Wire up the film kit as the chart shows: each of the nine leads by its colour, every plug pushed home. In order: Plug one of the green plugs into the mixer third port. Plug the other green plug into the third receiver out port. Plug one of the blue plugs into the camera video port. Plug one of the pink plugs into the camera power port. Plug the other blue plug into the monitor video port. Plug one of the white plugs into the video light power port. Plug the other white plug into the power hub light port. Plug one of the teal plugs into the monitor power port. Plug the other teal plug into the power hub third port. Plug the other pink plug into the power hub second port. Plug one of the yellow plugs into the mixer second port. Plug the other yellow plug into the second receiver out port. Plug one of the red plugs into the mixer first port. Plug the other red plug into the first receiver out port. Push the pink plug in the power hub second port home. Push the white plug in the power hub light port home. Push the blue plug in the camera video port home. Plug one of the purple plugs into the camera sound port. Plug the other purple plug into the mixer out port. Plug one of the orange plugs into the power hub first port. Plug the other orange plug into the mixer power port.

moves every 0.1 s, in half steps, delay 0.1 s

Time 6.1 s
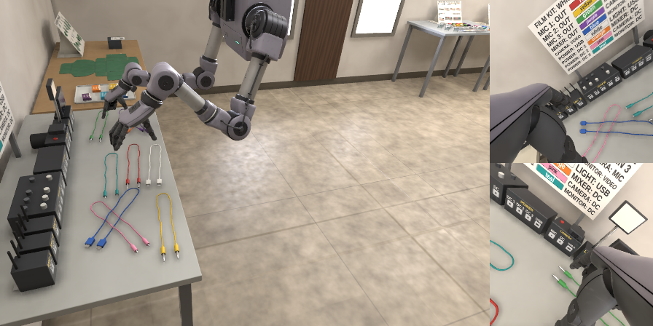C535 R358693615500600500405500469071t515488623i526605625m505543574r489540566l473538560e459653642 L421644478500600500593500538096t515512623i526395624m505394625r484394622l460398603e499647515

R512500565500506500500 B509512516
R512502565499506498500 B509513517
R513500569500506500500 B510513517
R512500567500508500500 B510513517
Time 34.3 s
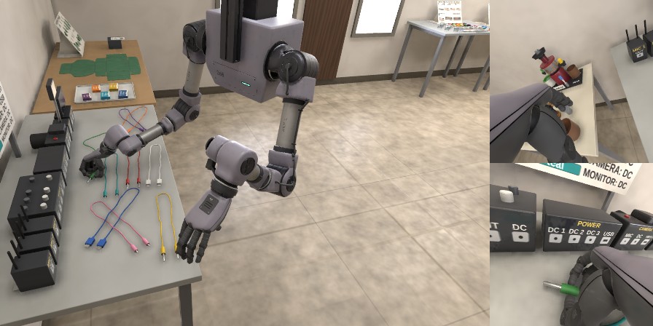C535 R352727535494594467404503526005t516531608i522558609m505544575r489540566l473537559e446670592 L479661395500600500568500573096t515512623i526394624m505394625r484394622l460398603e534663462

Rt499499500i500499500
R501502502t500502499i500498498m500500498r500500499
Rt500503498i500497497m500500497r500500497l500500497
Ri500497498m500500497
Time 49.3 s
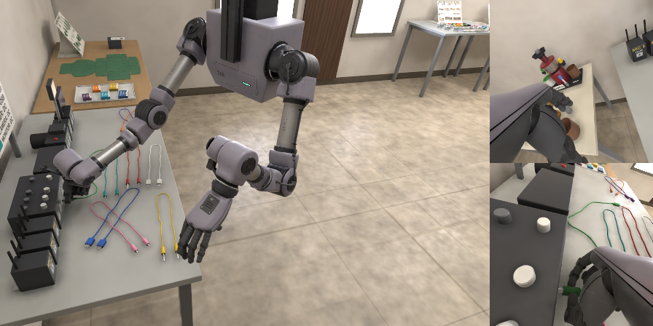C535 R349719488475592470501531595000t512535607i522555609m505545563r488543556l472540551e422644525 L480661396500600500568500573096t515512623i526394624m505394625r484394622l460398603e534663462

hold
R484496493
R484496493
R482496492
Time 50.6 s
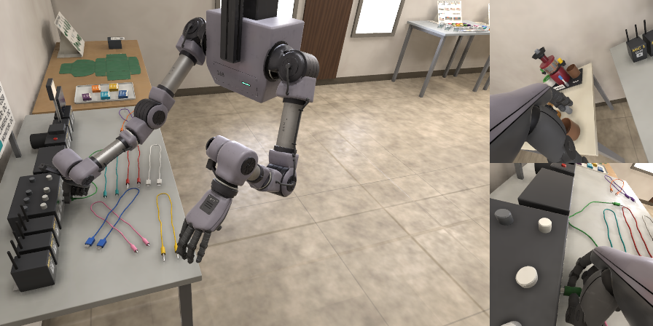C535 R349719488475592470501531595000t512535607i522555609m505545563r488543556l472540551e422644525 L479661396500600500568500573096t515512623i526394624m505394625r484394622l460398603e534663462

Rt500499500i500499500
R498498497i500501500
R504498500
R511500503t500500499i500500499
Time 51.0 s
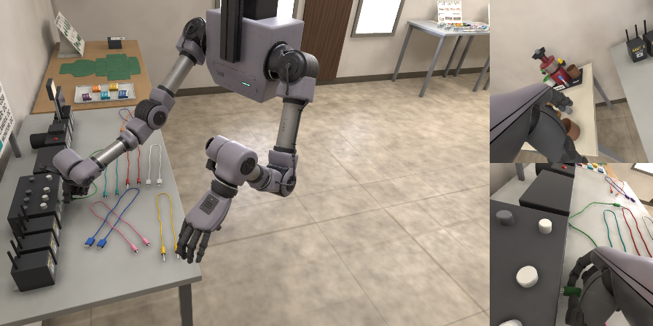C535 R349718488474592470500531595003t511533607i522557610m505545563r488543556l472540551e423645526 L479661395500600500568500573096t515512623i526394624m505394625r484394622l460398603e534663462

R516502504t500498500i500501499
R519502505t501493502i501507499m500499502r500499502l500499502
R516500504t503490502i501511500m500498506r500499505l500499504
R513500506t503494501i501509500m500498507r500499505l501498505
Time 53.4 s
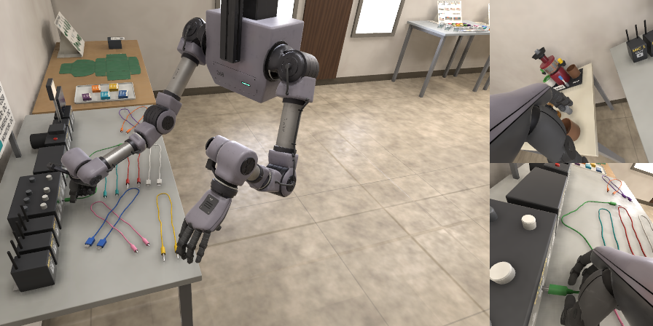C535 R355719490474592470500531595004t515532609i522559610m505543574r489540566l473538560e429651529 L479661395500600500568500573096t515512623i526394624m505394625r484394622l460398603e534663462

Rt500503500i500495500
Rt500503500i500495500
Rt500504500i500495500
Rt500504500i500495500
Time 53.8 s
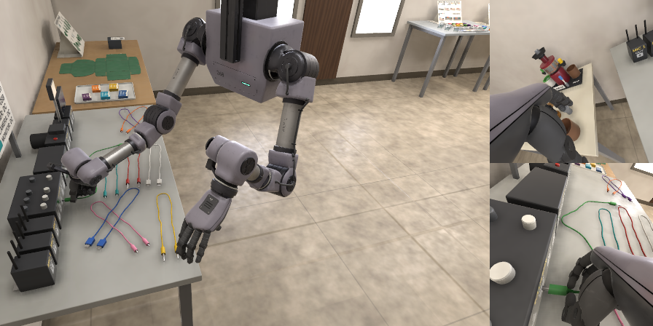C535 R355719490474592470500531595000t515535609i521553610m505543574r489540566l473538560e429651529 L479661395500600500568500573096t515512623i526394624m505394625r484394622l460398603e534663462

Rt500500499i500499499
Rt501508496i499492495m500500499r500500499l500500499
Rt502516492i499485490m500500497r500500497l500500497
Rt503520489i499482486
Rm500500497r500500497
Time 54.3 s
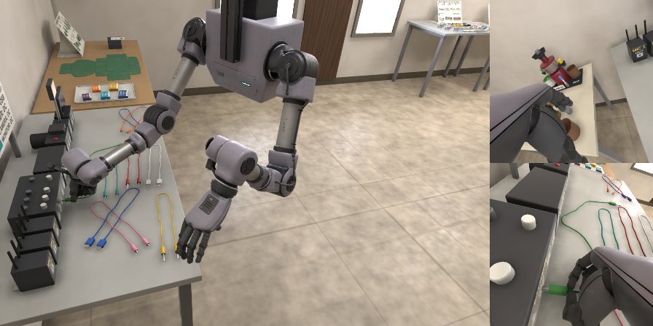C535 R355719490474592470500531595000t515537608i521551609m505543572r489540564l473538558e429651529 L479661395500600500568500573096t515512623i526394624m505394625r484394622l460398603e534663462

Ri499483487m500500497r500500497l500500498
Rm500500497l500500498
Rm500500497r500500497l500500498
Rm500500497r500501497l500500498
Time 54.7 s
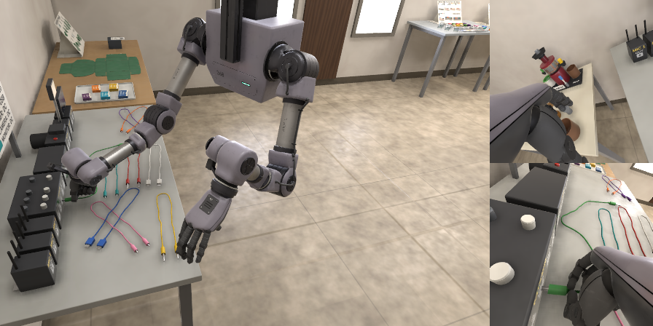C535 R355719490475592470500531595000t515538607i521551609m505543568r489540560l473538555e429651529 L479661395500600500568500573096t515512623i526394624m505394625r484394622l460398603e534663462

hold
Rm500500497r500501498l500501498
hold
hold
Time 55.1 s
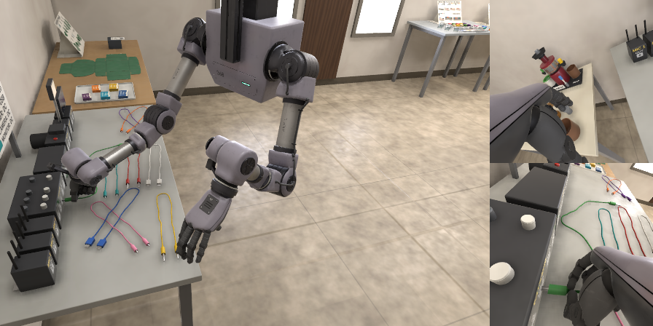C535 R355719490474592470500531595000t515538607i521551609m505543565r488541557l473538553e429651529 L479661395500600500568500573096t515512623i526394624m505394625r484394622l460398603e534663462

Rm500501499r500501499l500501499
R496498498
R495498496
R494498497
R491498496
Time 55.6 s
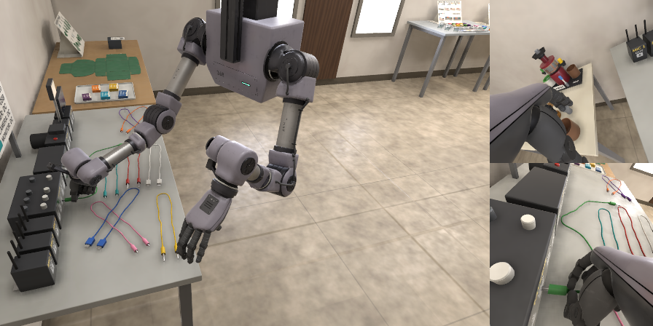C535 R355719490475592470500531595000t515538607i521551609m505544563r488542556l472539552e429651529 L479661395500600500568500573096t515512623i526394624m505394625r484394622l460398603e534663462

R488496495
hold
R487496494
hold
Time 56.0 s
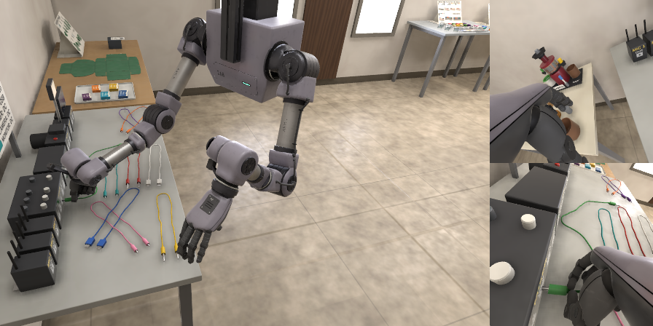C535 R355719490475592470500531595000t515538607i521551609m505544563r488542556l472539552e428650529 L479661396500600500568500573096t515512623i526394624m505394625r484394622l460398603e534663462

R485496495
R483496494
hold
R482494492
R480494493
R479494492
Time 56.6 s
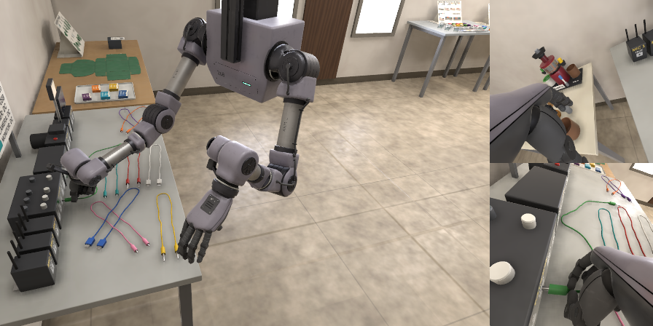C535 R354719490475592470501531595000t515538607i521551609m505544563r488542556l472539552e428650528 L480661396500600500568500573096t515512623i526394624m505394625r484394622l460398603e534663462

R478494490
hold
R475492489
R474494487
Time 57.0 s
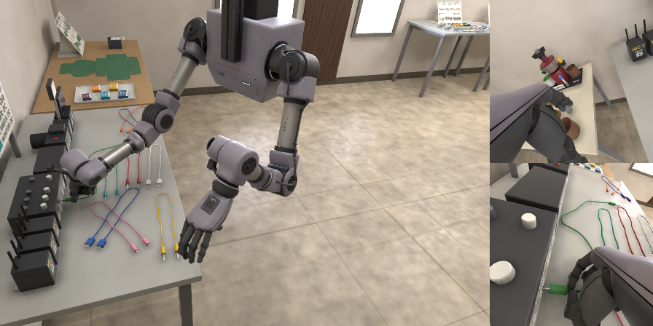C535 R354719490475592471501531595000t514538607i521551608m505544563r488542556l472539552e427649528 L480661396500600500568500573096t515512623i526394624m505394625r484394622l460398603e534663462

R472494488
hold
R475492489
hold
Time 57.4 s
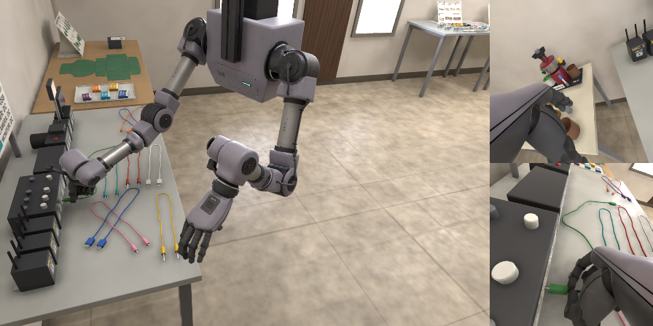C535 R354719489475592471501531595000t514538606i521552608m505544563r488542556l472539552e426648527 L480661396500600500568500573096t515512623i526394624m505394625r484394622l460398603e534663462

R473492490
R477494493
R482494492
R480494493
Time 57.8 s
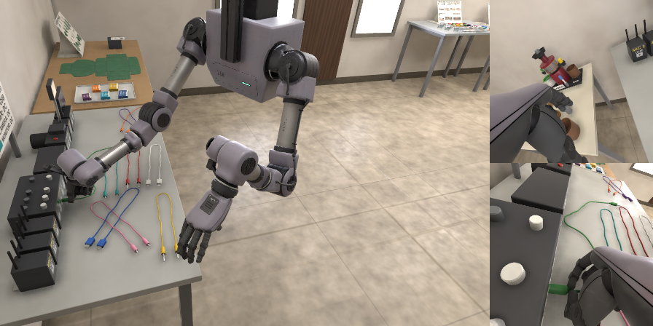C535 R352719489475592470501531595000t514539607i521552609m505544563r488542556l472539552e425647527 L480661396500600500568500573096t515512623i526394624m505394625r484394622l460398603e534663462

R479494492
R477494493
hold
R476494491
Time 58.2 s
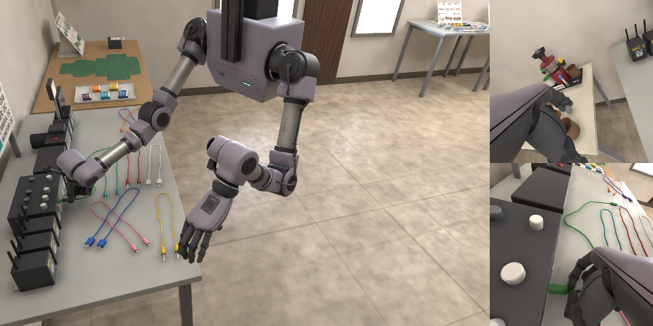C535 R352719489475592471501531595000t514539606i521552608m505544563r488542556l472539552e425646526 L480661396500600500568500573096t515512623i526394624m505394625r484394622l460398603e534663462

R474494492
hold
hold
R478492494
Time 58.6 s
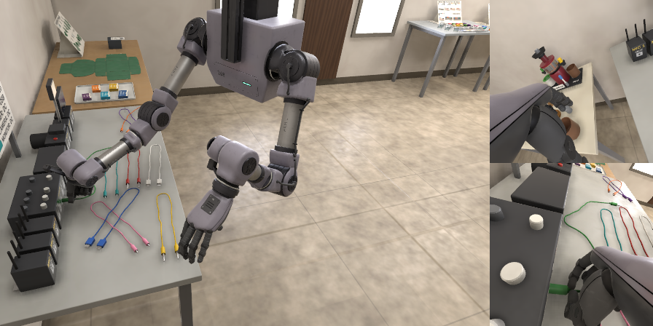C535 R352719489475592471501531595000t514539606i521551608m505544563r488542556l472539552e425646526 L480661396500600500568500573096t515512623i526394624m505394625r484394622l460398603e534663462

R484492496
R486494496
R492494498
R496494500
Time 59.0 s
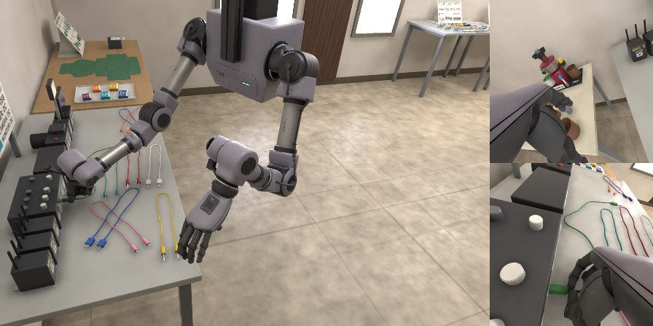C535 R352719489475592470500531595000t514539607i521552609m505544563r488542556l472539552e426648527 L479661395500600500568500573096t515512623i526394624m505394625r484394622l460398603e534664462

R499496503
hold
R500498500
hold
hold
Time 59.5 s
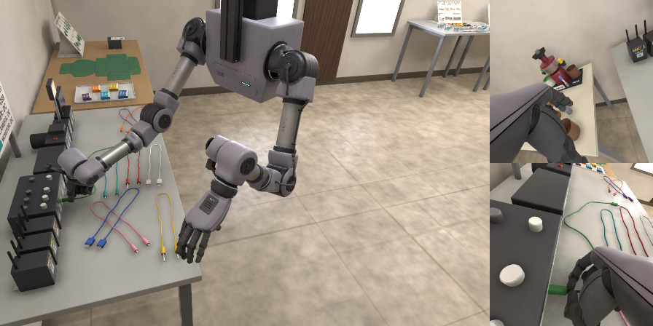C535 R352719489475592470500531595000t514538607i521551609m505544563r488542556l472539552e427649528 L479661395500600500568500573096t515512623i526394624m505394625r484394622l460398603e534663462

hold
Rt504515492i499485489m500501500
Rt502505497i500496495m500500504r500499504l500499503
Rt501493501i501510499m500500506r500497507l500498506
Rt501488502i502514500m500498509r500497507l500498507
Rt501487503i502515501m500499507r500499506
Rt500493500i501508501
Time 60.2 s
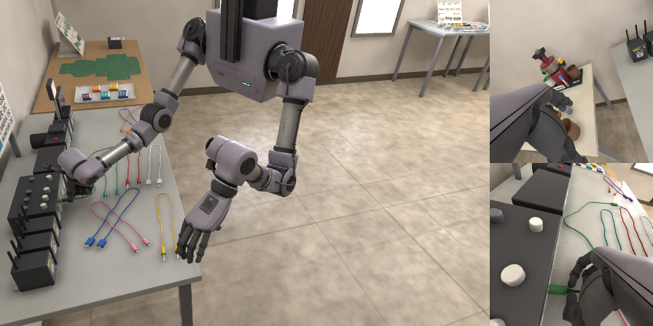C535 R352718489474592470500531595007t515530609i522562609m505543571r489539563l473537558e427649528 L479661395500600500568500573096t515512623i526394624m505394625r484394622l460398603e534663462

Ri500502500
Rt500501499
hold
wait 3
R504488502498498501500t500499500
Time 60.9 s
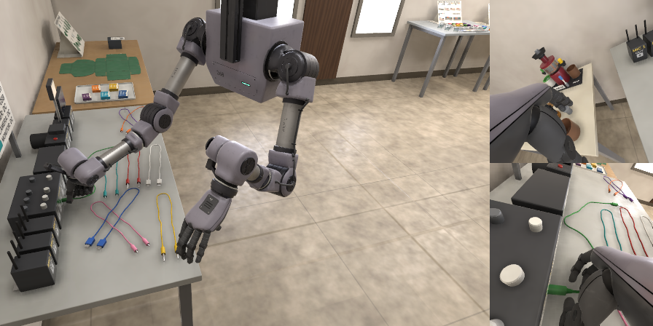C535 R352718489474592470500531595013t516527608i523566609m505543574r489540566l473537559e427649528 L479661395500600500568500573096t515512623i526394624m505394625r484394622l460398603e534663462

R506474503499496503500
R512464509499490503500
R518456515502486503500
R524456530506478506500
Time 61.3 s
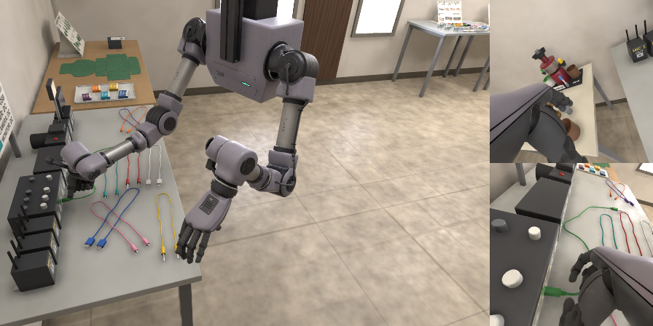C535 R355711491475591468493531595014t515526608i523566609m505543574r489540566l473537559e433655532 L479661395500600500568500573096t515512623i526394624m505394625r484394622l460398603e534663462

R528460544509470507500
R529468557510466506500
R525478558512468505500
R516488555509466504500
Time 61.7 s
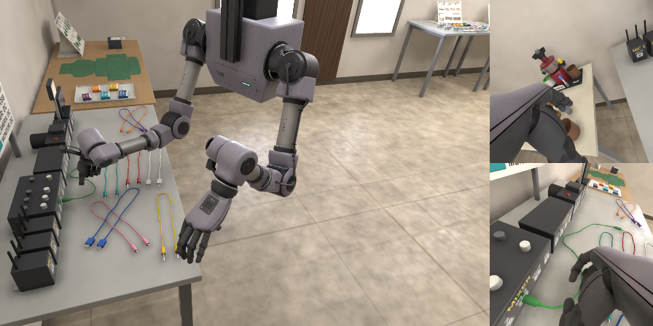C535 R361703502478592469470524592014t515526608i523566609m505543574r489540566l473537559e443664542 L479661395500600500568500573096t515512623i526394624m505394625r484394622l460398603e534663462

R510496552505464504500
R504500546502466503500
R502502543501466502500
R501502541501464502500
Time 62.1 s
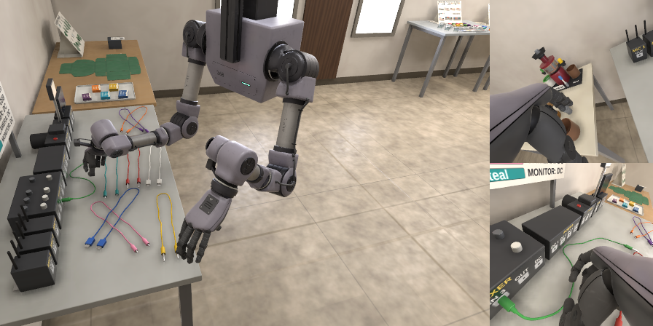C535 R362703512485593466446521582014t515526608i523566609m505543574r489540566l473537559e448669555 L479661395500600500568500573096t515512623i526394624m505394625r484394622l460398603e534663462

R501502541502464503500
R500500539502466503500
R497500539501466502500
R497500539501464502500
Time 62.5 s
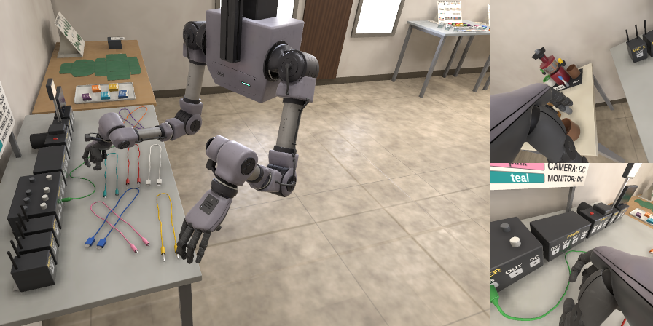C535 R363703520493593464426519565014t515526608i523566609m505543574r489540566l473537559e450672569 L479661395500600500568500573096t515512623i526394624m505394625r484394622l460398603e534663462

R497502539501464502500
R497502539501466502500
R496502537501466502500
R496502537501464502500
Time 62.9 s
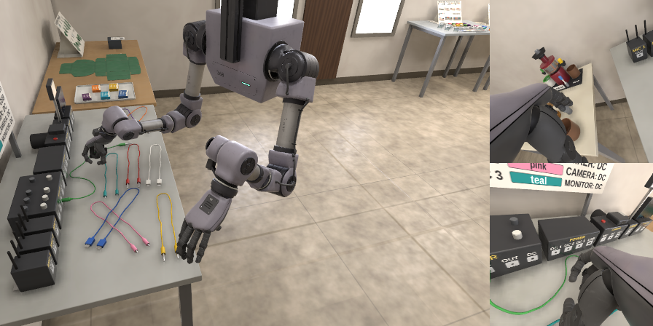C535 R362704529501593464412517543014t515526608i523566609m505543574r489540566l473537559e447671586 L479661395500600500568500573096t515512623i526394624m505394625r484394622l460398603e534663462

R497504539499464503500
R500504539499466503500
R501502541498466501500
R502502538498464501500
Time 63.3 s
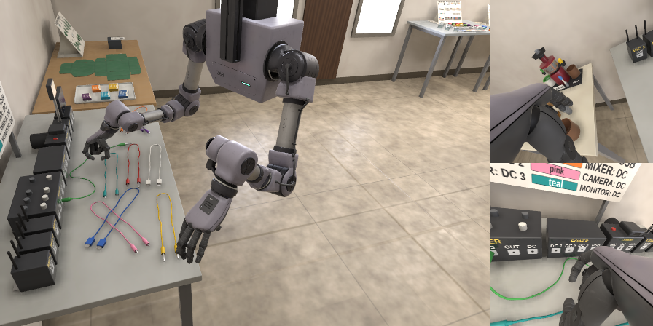C535 R363705537509593465403516518014t515526608i523566609m505543574r489540566l473537559e443665606 L479661395500600500568500573096t515512623i526394624m505394625r484394622l460398603e534663462

R500502539498464501500
R500502539498464501500
R498504540499466503500
R499504542499466503500
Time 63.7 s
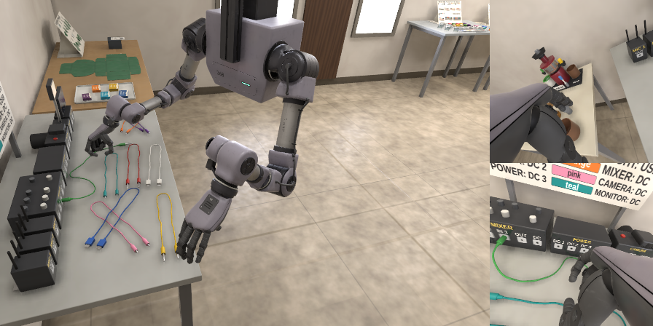C535 R363705546516593468401514492014t515526608i523566609m505543574r489540566l473537559e435653625 L479661395500600500568500573096t515512623i526394624m505394625r484394622l460398603e534663462

R501504541498464501500
R498502540498464501500
R497502539498466501500
R499500538498466501500
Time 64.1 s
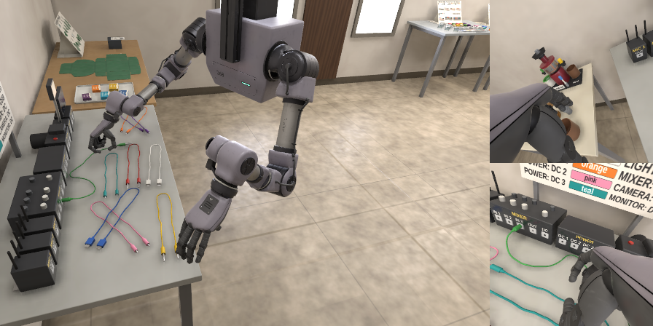C535 R363706554523593473407513466014t515526608i523566609m505543574r489540566l473537559e425635638 L479661395500600500568500573096t515512623i526394624m505394625r484394622l460398603e534663462

R500498539498464501500
R498500540499466503500
R499500538498464501500
R505502536497464499500
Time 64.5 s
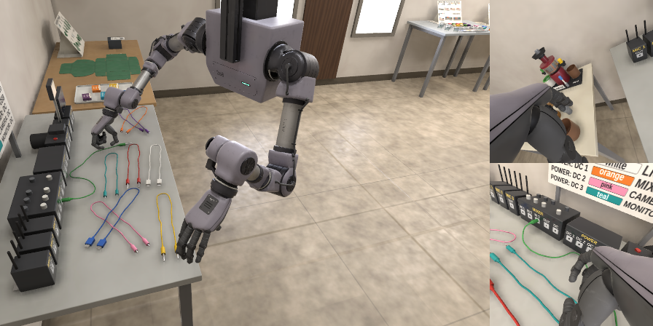C535 R363706563529594479419512442014t515526608i523566609m505543574r489540566l473537559e413615642 L479661395500600500568500573096t515512623i526394624m505394625r484394622l460398603e534663462

R505500536498466501500
R505500532498474501500
R500500516500486500500
hold
